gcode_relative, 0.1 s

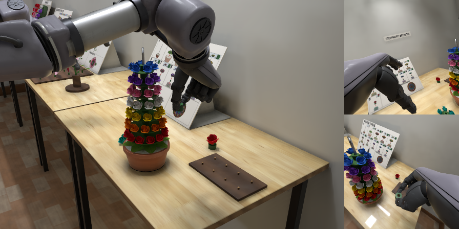R 491 -322 222, -17 33 -93, 97 22 -10, 4, tips 15 32 124, 21 58 125, 5 45 63, -12 42 56, -28 40 51. L 462 115 256, 45 -49 -75, -82 11 -56, 96, tips 15 12 123, 26 -105 124, 5 -106 125, -16 -106 122, -40 -102 103. Base. Camera 113 -833 468, 52 76 -39, 82 -57 0

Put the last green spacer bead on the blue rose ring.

T1 G91 G1 X-1.4 Y7.1 Z17.1 A0.3 B-0.1 C1.2 S0.0
